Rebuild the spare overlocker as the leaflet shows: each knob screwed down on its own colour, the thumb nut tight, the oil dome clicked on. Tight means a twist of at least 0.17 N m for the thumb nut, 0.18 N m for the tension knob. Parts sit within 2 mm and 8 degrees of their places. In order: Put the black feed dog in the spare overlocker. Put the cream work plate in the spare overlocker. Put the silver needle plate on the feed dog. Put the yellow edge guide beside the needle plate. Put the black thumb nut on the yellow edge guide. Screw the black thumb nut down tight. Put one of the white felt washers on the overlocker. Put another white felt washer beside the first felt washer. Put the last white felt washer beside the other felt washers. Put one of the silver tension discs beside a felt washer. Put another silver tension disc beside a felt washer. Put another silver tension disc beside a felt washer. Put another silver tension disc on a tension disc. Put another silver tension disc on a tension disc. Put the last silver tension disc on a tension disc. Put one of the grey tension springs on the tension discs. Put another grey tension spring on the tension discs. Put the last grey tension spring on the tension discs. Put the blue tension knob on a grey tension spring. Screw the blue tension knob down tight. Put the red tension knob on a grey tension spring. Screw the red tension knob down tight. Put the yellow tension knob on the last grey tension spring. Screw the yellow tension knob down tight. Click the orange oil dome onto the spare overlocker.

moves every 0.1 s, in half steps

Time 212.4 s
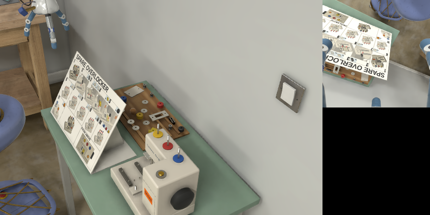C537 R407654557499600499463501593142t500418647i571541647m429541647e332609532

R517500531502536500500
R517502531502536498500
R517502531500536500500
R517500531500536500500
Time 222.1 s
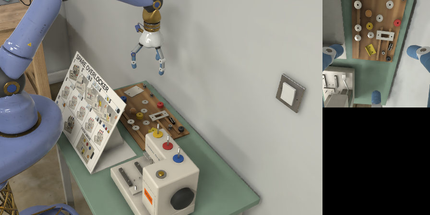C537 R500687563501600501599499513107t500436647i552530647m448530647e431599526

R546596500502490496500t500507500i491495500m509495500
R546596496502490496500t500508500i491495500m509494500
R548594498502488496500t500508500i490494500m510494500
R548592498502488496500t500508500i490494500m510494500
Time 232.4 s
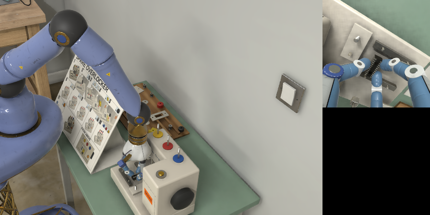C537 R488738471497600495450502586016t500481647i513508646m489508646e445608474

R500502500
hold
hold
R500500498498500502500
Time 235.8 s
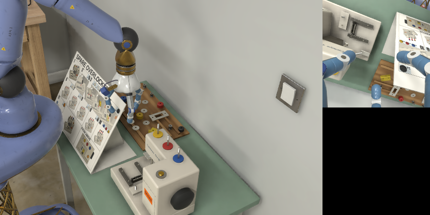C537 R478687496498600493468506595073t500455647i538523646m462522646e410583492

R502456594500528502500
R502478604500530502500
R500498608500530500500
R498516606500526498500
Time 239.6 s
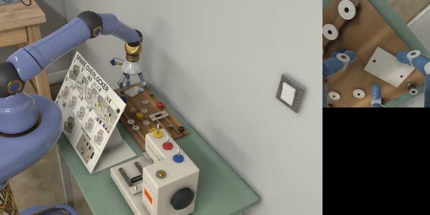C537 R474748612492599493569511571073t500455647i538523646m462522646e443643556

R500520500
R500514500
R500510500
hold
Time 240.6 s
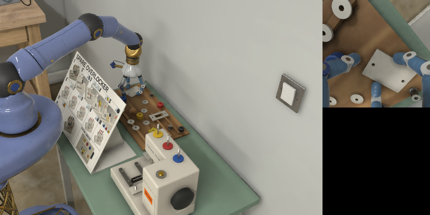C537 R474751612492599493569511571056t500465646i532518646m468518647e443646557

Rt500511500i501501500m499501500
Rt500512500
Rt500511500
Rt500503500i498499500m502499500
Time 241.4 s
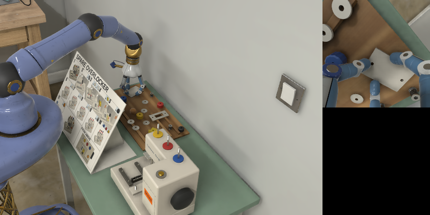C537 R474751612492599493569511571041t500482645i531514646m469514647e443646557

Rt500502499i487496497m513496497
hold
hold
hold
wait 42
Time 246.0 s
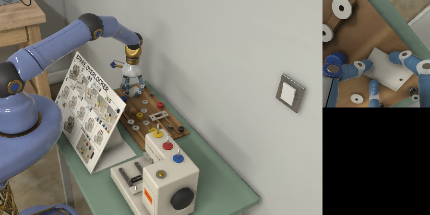C537 R474751612492599493569511571039t500484644i531513647m470513647e443646557

R500502500504500494500
R496504498513500486500
R496500498515500487500
R500492500
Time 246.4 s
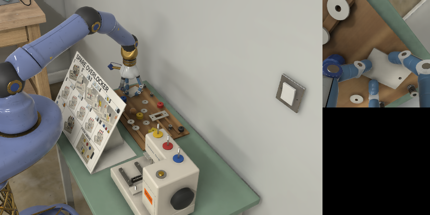C537 R474751612500600500570500571039t500484644i531512646m469512647e442639555

R502482502
R500474500
R498474498
R500476498
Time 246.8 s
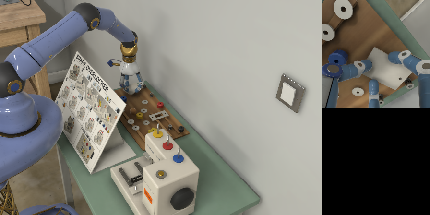C537 R474746612500600501570500572039t500484644i531512647m469512647e441636554

R500484500
R500492500
hold
hold
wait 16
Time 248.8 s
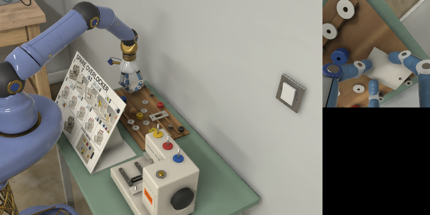C537 R474744612500600500570500572039t500484644i531512647m469512647e441634554

R501480470500504500500e507470476
R504460440500506500500
R509444422500508500500
R511438416498510502500
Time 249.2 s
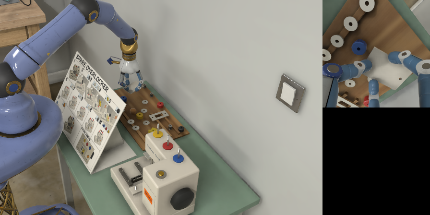C537 R475737601500600501573499569039t500484644i531512647m469512647e442624546

R513434412498510502500
R513436414498508502500
R511436416498508502500
R509436416498510502500
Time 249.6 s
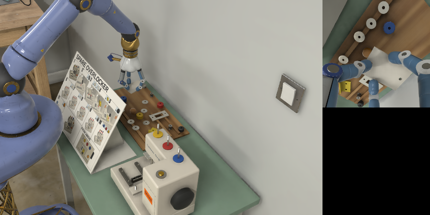C537 R477723582499600500577500564039t500484644i531512647m469512647e439608532

R507438416498510502500
R505440416498510502500
R505438416498510502500
R505438416498510502500
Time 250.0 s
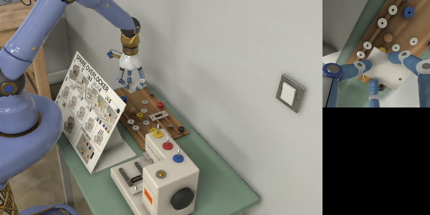C537 R478709564499600500582501558039t500484644i531512647m469512647e432597519

R507440414498510502500
R507442410498510502500
R510442406498510502500
R510442406498510502500
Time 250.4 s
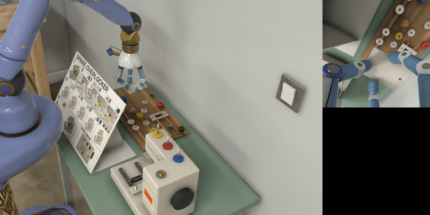C537 R480697544499600500586501552039t500484644i531512647m469512647e423589508

R512442406498510502500
R512442406498510502500
R506448404498510502500
R500456400498510502500
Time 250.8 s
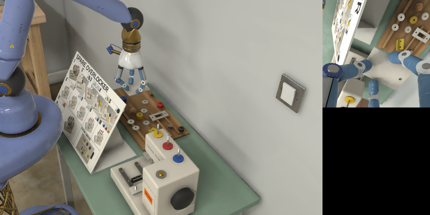C537 R481684524498600499589502545039t500484644i531512647m469512647e414584501

R498470398498512502500
R496486396498514502500
R492510400498516502500
R487530407498514502500
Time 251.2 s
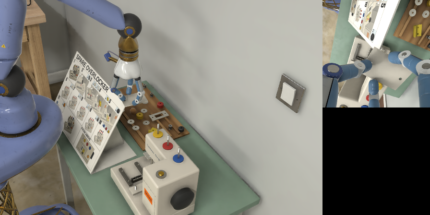C537 R480682501497600499593503536039t500484644i531512647m469512647e409583497

R483554419498508502500
R481572429
R484584443498502500500
R488592454498500500500
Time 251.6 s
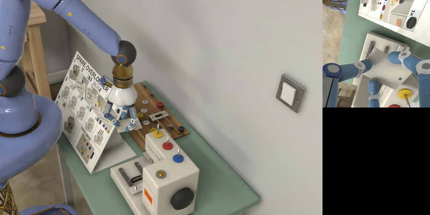C537 R476697485495600499595505532039t500484644i531512647m469512647e415585493

R499598464498490500500e563528472
R511600472498482500500
R517598481500480500500
R520594491500482500500
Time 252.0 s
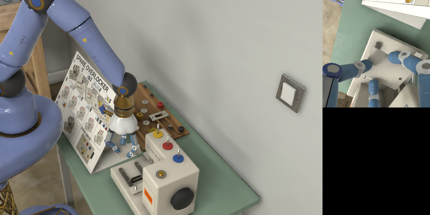C537 R477719479494600498591506542039t500484644i531512647m469512647e430593487

R516588497498484498500
R512574500498488498500
R506542502
R502512502500498498500
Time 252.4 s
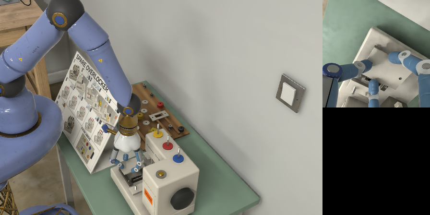C537 R480734478494600497587506549039t500484644i531512647m469512647e442602485

R500500502
hold
hold
hold
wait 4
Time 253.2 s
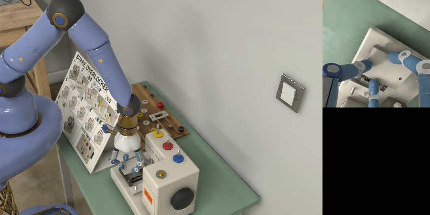C537 R480734478495600497587506549039t500484644i531512647m469512647e442602485

R498506502
R498512504498502498500
R498508504
R498502502500500500500
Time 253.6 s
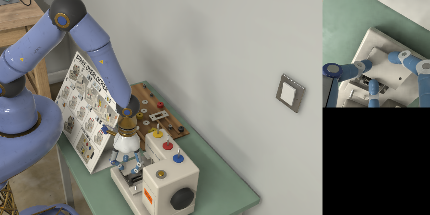C537 R479736479496600496587505549039t500484644i531512647m469512647e443602486

hold
hold
hold
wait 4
R498500500
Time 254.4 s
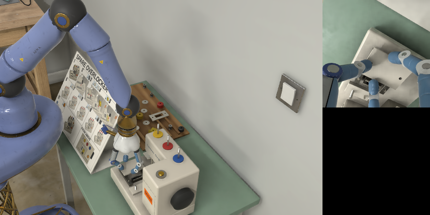C537 R479736479496600497587505549039t500484644i531512647m469512647e443602486

hold
R500500500
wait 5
R498500498502500500500
R494500498504500500500
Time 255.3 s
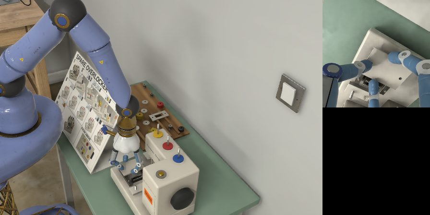C537 R479736479496600497587505549039t500484644i531512647m469512647e443603485

R496502498
R500506500
R500508500
R498506500i488497497m512497497
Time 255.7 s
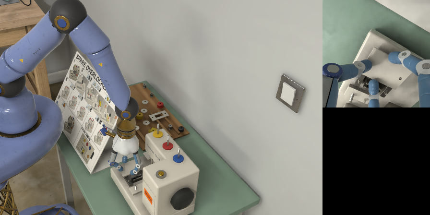C537 R479738479496600498587505549039t500484644i531512647m469512647e444603484

Rt500495502i492499498m508499498
Rt500485502i498503499m502503499
Rt500480503i503505500m497505500
Rt500484501i503506500m497506500
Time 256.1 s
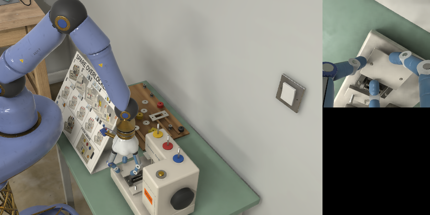C537 R478738479496600498587504549049t500470646i531515646m469515647e444603484

Ri503506500m497506500
Ri501503500m499503500
hold
hold
hold
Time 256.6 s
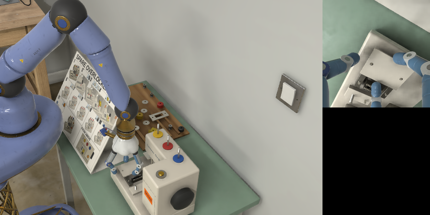C537 R478738479496600498587504549061t500462646i533519646m467519647e444603484

R500470502500504500500t500502500i498499500m503498500
R502440506500510500500t500509498i489493497m512493497
R503422516500520500500t500502500i497498500m503498500
R509416526500530502500t500509498i488493497m511493497
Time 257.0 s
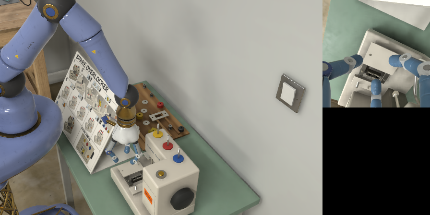C537 R479724481496600499592504539048t500467646i527516645m473515646e436597486

R511416536500536502500t500497501i504502501m495503501
R510420542500536502500i505503501
R514424553500528502500i507504502
R520430559500518502500
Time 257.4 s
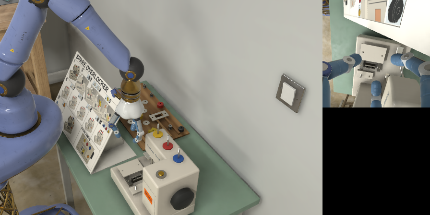C537 R482707491495600499599505516054t500465646i530517646m469518646e426590493

R522448555500498502500
R524468547500478502500
R529486537500466502500
R535498533502464502500
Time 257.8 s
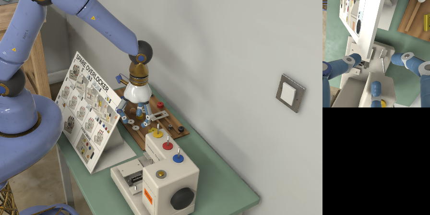C537 R488701501494600498594506533055t500465646i531518647m469518646e426589497

R539506535502464502500
R541516540500464500500
R542528552500472500500
R542538564500480500500
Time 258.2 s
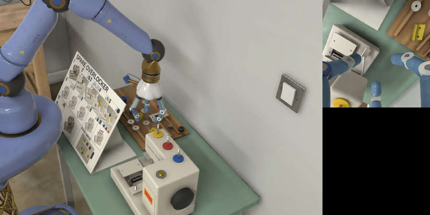C537 R497705511493600497584507554055t500465646i531518647m469518646e435595499

R533544577
R523546589498500500500
R515548593
R509548590500504500500
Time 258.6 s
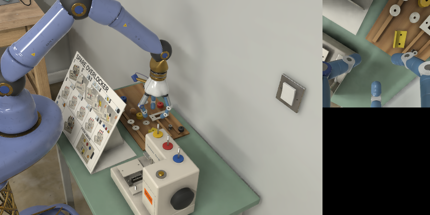C537 R502716530492600495583509555055t500465646i531518647m469518646e445604509

R505548590
R501552592500504500500
R501554592500504500500
R503554590500504500500
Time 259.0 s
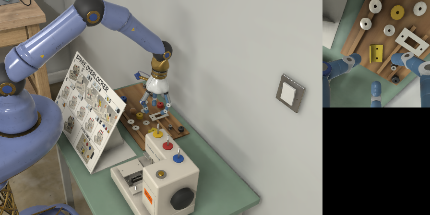C537 R503727550491599495585510552055t500465646i531518647m469518646e451615521

R501558584502504500500
R499564578502504500500
R500566558500504498500
R501562536
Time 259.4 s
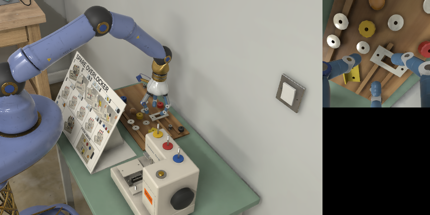C537 R503742565490599495586511550055t500465646i531518647m469518646e455629532

R499538516
R500512502502500500500
hold
hold
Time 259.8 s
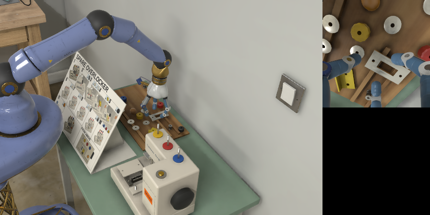C537 R503745566490599495586511550055t500465646i531518647m469518646e456633533

R502510500
R502520498
R502520498
R502512500
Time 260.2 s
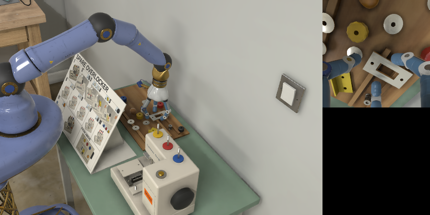C537 R504748566490599496586511550055t500465646i531518647m469518646e457635534

hold
hold
Rt500502500i498499500m502499500
Rt500508500i493496500m507496500
R500500500500502500500t500511500i490494500m510494500
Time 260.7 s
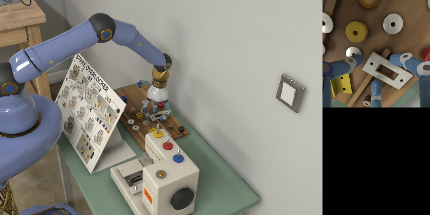C537 R504749566490599496586510550046t500470646i527516647m473516646e457635534

Rt500511500i489494500m510494500
Rt500510500i490494500m510494500
Rt500502499i495497498m504498498
Rt500503498i491496496m509496496
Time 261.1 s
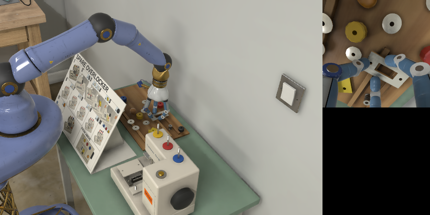C537 R504748566491599496587510549032t500479646i523511647m477511647e457635534

Rt500504498i488495495m511496495
Rt500504498i488496495
hold
hold
hold
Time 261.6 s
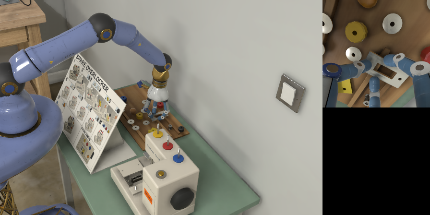C537 R504748566491599496587510549029t500483643i523509647m476510646e457635534

hold
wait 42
R500498500
hold
hold
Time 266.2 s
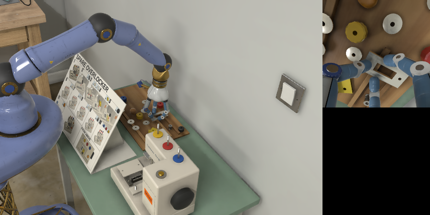C537 R504748566490599496587511549028t500483643i523508646m476510646e457635534

R500500500502500498500
R498502498506500488500
R496500496513500480500
R496494498511500484500
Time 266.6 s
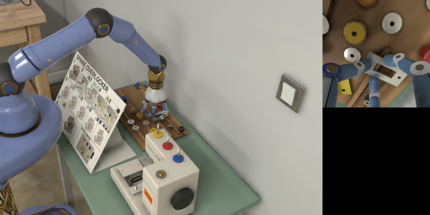C537 R503749566500600502587499549028t500483643i523508646m476509646e455630533

R500488500
R502484500
R500482500
R500482500
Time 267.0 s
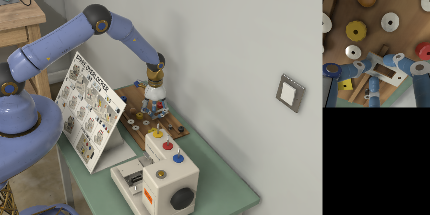C537 R504745566501600502587498549028t500483643i523508646m476509646e454627532

R500486502
R500492500
hold
hold
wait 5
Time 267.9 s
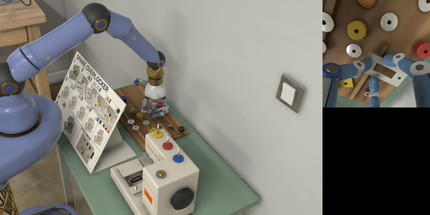C537 R504744566501600502587498549028t500483643i523508646m476509646e453626531

hold
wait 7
R497480472500498500500
R494460442498496500500
R495444426500494500500
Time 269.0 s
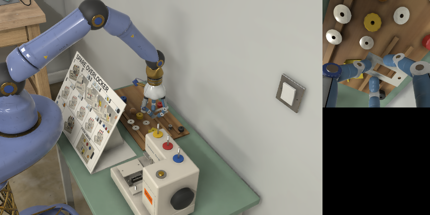C537 R503738558501600502586498551028t500483643i523508646m476509646e452621528

R497440422500494502500e488446436
R499440414498494502500
R501440408498494502500
R495442410498494502500
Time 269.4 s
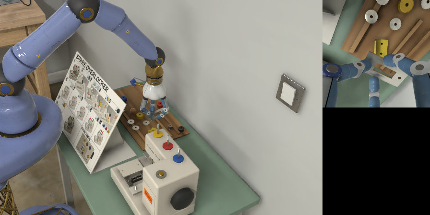C537 R502725539501600501583499555028t500483643i523508646m476509646e448609514

R491444410498494502500
R489444410500494502500
R487444409500494502500
R483444411498494502500
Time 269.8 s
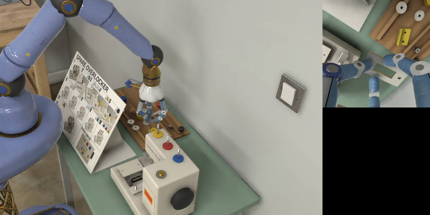C537 R499713519500600501581499559028t500483643i523508646m476509646e440599502

R479444413
R473446415498500502500
R467450419498502504500
R459456416
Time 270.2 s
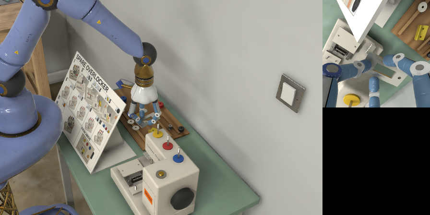C537 R492702501499600500581500559028t500483643i523508646m476509646e429591494

R453464414498500502500
R447482424498492502500
R444506436498484502500
R454534440498488502500
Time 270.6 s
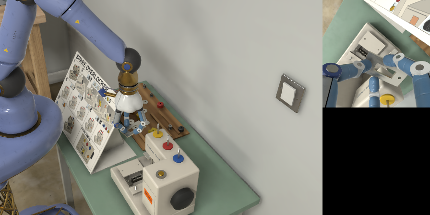C537 R480700485499600499576501565028t500483643i523508646m476509646e419586490

R466558441
R490576446498510502500
R512584452498522502500
R528590457498524502500
